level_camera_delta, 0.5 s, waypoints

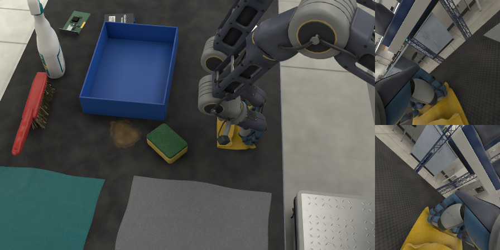R 191 941 746, 2 100 -1, 94 -2 -35, 0, tips 12 28 104, 17 39 104, 3 41 105, -10 38 102. L 181 941 646, 2 100 0, -99 2 -13, 0, tips 13 -30 103, 17 -38 104, 4 -37 105, -11 -38 102. Camera 953, 1 80 59, 100 -1 0

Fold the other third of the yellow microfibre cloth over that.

R498494502500500500501t501511497i500496499m501498499r500501500 L496494498499500498500t501491497i500505498m500503499r500500500
